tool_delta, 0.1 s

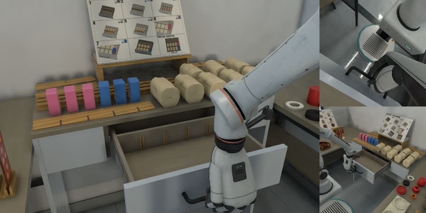R 156 532 545, -20 82 54, 28 58 -77, 8, tips 21 52 177, 34 81 178, 9 81 179, -14 57 93, -30 56 84. Base. Camera 583, -1 44 90, 100 1 0

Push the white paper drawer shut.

R499497502499500501492t502519493i498491496m499489495r500500497l501501497 B500500500
